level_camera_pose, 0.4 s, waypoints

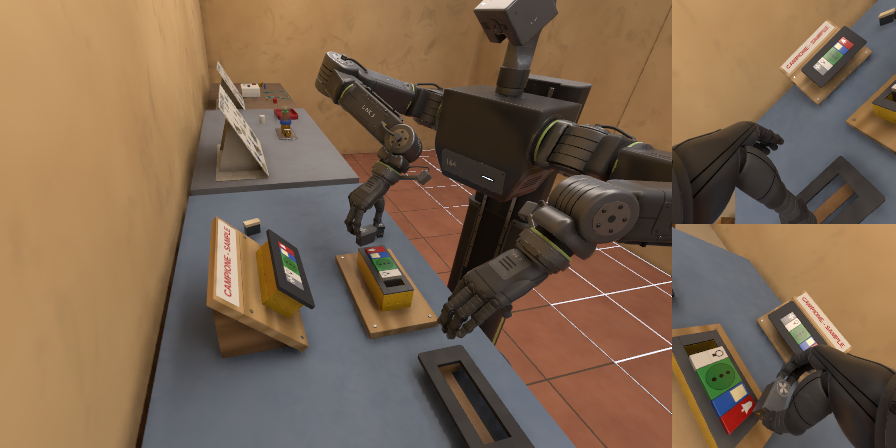R 84 409 669, 0 100 1, -82 1 -57, 39, tips 13 12 104, 20 64 105, 5 63 105, -8 35 48, -18 35 43. L 216 362 362, 0 100 0, 98 -1 21, 81, tips 13 10 103, 18 -89 104, 3 -90 105, -11 -90 102, -24 -88 86. Base. Camera 539, 2 51 86, 100 -4 0
R521602417500600501418501443039t500500500i500500500m500500500r500500500l500500500 L554591341500600500598499521081t500500500i500500500m500500500r500500500l500500500 B500500500

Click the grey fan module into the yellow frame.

R530602399500600500406500467024t502523495i499489498m500490497
